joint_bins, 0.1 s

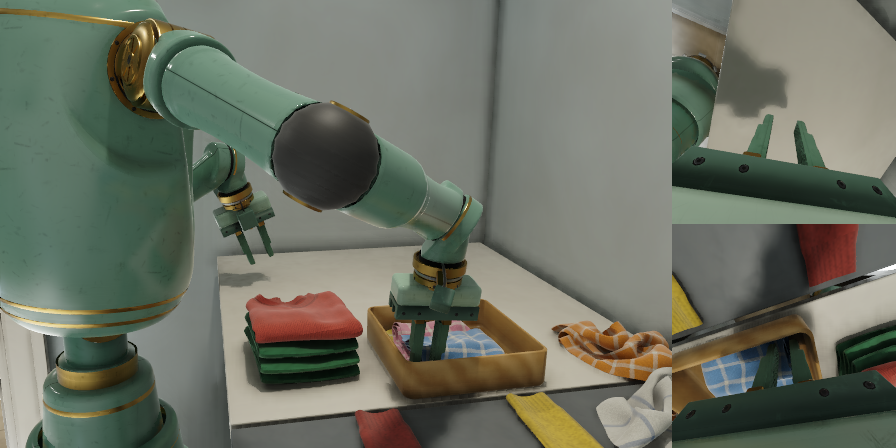R joints -6 78 -13 112 99 -81 -15, 325 -430 842, -1 12 -99, -88 48 7, 17. L joints 9 7 -37 127 47 -138 -19, 360 92 862, 35 -2 -94, 89 -30 34, 30. Torso joints 348. Base. Camera -233 -977 1222, 58 78 -24, 81 -59 1

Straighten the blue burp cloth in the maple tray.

118 141 133 134 129 141 133 39 128 128 128 128 128 128 128 70 128 128 128 128
